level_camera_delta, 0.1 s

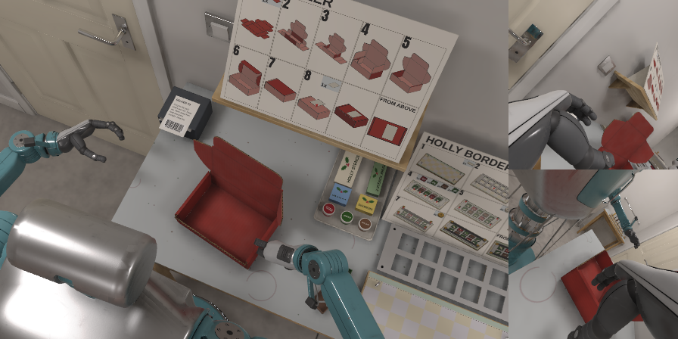R 66 1307 316, 7 97 22, -93 -2 38, 83, tips 15 -2 124, 21 96 126, 4 96 125. L -366 1242 585, 87 0 -49, -49 1 -87, 60, tips 15 -10 124, 21 -84 125, 4 -84 125. Base. Camera 2281, 0 92 39, 100 0 0

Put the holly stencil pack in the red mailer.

R504502501500500501499t499500500i500500500m500500500 L504499500500500501501t500500500i500499500m500500500 B521465500
